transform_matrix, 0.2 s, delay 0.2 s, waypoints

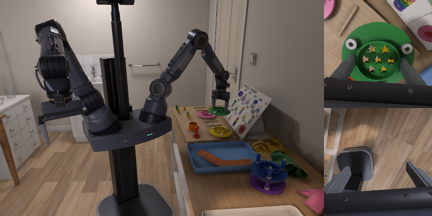R 410 -344 1099, 0 0 -100, 0 -100 0, 110. L 138 602 918, -1 0 -100, 98 18 -1, 85. Base. Camera 1100 -377 1410, -82 46 -34, 50 87 -3
right matrix: 1.000 0.000 -0.002 0.410 0.000 -1.000 -0.001 -0.344 -0.002 0.001 -1.000 1.099; gripper: 0.110
left matrix: -0.179 0.984 -0.006 0.138 0.984 0.179 0.004 0.602 0.005 -0.005 -1.000 0.918; gripper: 0.085
base: 0.000 0.000 0.000

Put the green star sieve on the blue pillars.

right matrix: 1.000 0.000 -0.001 0.410 0.000 -1.000 0.001 -0.344 -0.001 -0.001 -1.000 1.099
left matrix: -0.264 0.964 -0.002 0.283 0.964 0.264 0.004 0.543 0.005 0.000 -1.000 0.919; gripper: 0.075
base: -0.001 0.000 0.000
